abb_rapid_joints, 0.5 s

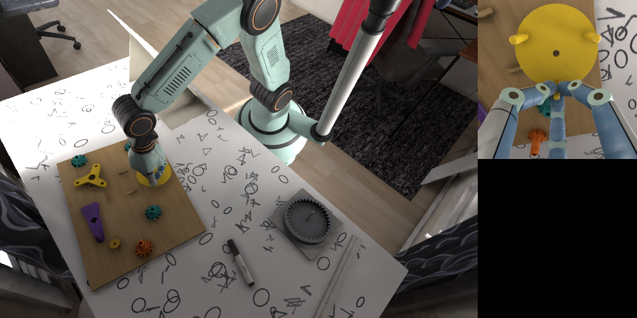R joints 18 10 104 5 53 -129, 441 -131 78, 0 0 -100, -31 95 0, 2, tips 0 -10 147, 7 4 146, -8 5 147. Torso joints 48. Base. Camera 686 252 753, -54 -26 -80, -54 84 9
MoveAbsJ [17.8,9.5,104.4,5.4,52.9,-128.8], vmax, fine, tool0;
g_MoveTo 2.4;
Set_thumb [0.0,-9.8,147.0];
Set_index [7.2,4.1,146.4];
Set_middle [-8.2,4.9,147.1];
Set_torso [47.8];
Set_base [0.0,0.0,0.0];

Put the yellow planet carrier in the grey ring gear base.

MoveAbsJ [12.4,2.7,105.8,3.5,58.0,-122.1], vmax, fine, tool0;
g_MoveTo 0.0;
Set_thumb [0.0,2.8,139.9];
Set_index [-5.8,-3.0,138.3];
Set_middle [7.0,-6.0,137.1];
Set_base [-0.1,0.0,0.0];
